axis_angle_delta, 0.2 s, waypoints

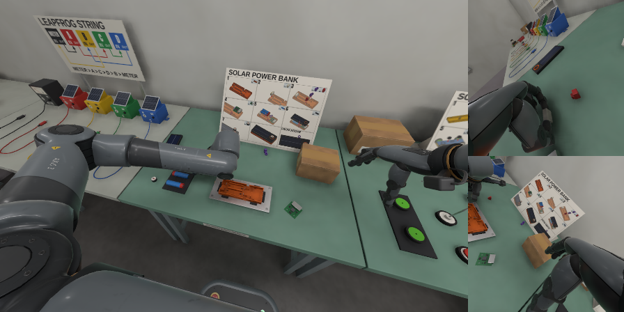R 436 -270 183, 0 0 -100, 94 34 0, 96, tips 17 -13 122, 29 106 123, 6 107 125, -18 107 121. L 493 213 6, 0 0 -100, -11 -99 0, 9, tips 17 -28 107, 25 -63 109, 6 -44 70, -13 -40 62. Base. Camera 128 17 535, 66 14 -74, 21 -98 0

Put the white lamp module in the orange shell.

right thumb: 0.0 0.0 0.0
left position: 0.0 0.0 0.1; rotation: -0.22 0.44 -0.87 0.1; gripper: 0.0; thumb: 0.1 -0.4 -0.1; index: -0.1 0.6 -0.2; middle: 0.0 0.0 -0.2; ring: 0.0 0.0 -0.2
base: 0.0 0.0 0.0
